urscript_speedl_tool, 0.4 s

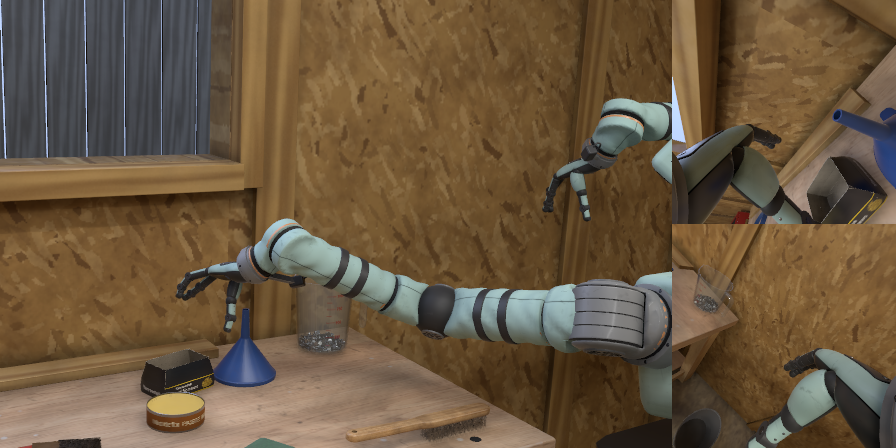R 450 261 1565, 0 100 0, -52 0 85, 81, tips 13 -10 103, 18 89 104, 3 89 105. L -209 433 1385, -45 89 -12, 74 29 -61, 81, tips 14 18 99, 18 -96 101, 3 -98 100. Camera 568, 1 19 98, 100 -4 0

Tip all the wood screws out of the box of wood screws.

speedl(in_tool([0.000, 0.000, 0.000, 0.00, 0.00, 0.00]), a=5) # right
rq_move(0) # right
set_thumb([0.000, 0.000, 0.000]) # right
set_index([0.000, 0.000, 0.000]) # right
set_middle([0.000, 0.000, 0.000]) # right
speedl(in_tool([-0.001, 0.002, -0.008, 0.00, 0.00, 0.00]), a=5) # left
rq_move(0) # left
set_thumb([-0.004, 0.001, -0.001]) # left
set_index([0.000, 0.000, 0.000]) # left
set_middle([0.000, 0.000, 0.000]) # left
